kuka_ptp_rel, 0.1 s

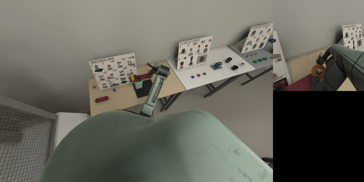R joints 59 20 107 17 -85 22, 484 -466 191, 42 18 -89, 40 -92 0, 28, tips 21 24 130, 22 87 130, 8 54 76, -13 51 67. Torso joints 726. Base. Head -34 60. Camera 85 -38 830, 41 -28 -87, -56 -83 0

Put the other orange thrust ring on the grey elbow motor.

PTP_REL {A1 0.02, A2 -0.07, A3 -0.17, A4 0.03, A5 0.23, A6 -0.08}
GRIP(12.7)
